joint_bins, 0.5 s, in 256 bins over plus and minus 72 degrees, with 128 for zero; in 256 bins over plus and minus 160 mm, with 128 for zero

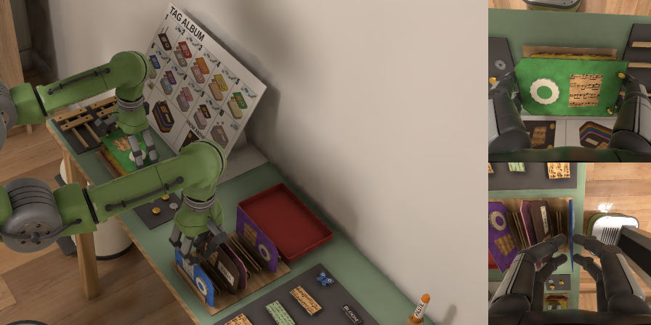R joints 8 -30 78 53 137 125 -56, 449 -247 124, 0 0 -100, -100 -7 0, 8, tips 18 -12 146, 18 12 146, -18 12 146, -18 -12 146. L joints -6 5 17 78 44 -127 -35, 491 159 47, -2 2 -100, -8 100 2, 126, tips 18 83 141, 18 -82 141, -18 -83 141, -18 83 141. Torso joints 789. Base. Camera -11 -1001 1239, 43 58 -70, 84 -53 8

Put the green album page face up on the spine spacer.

128 128 128 128 128 128 128 15 128 128 128 128 128 128 128 128 128 128 128 128 128 130 124 125 122 138 122 255 128 131 127 128 124 126 128 124 126 128 133 126 128 128 128 128
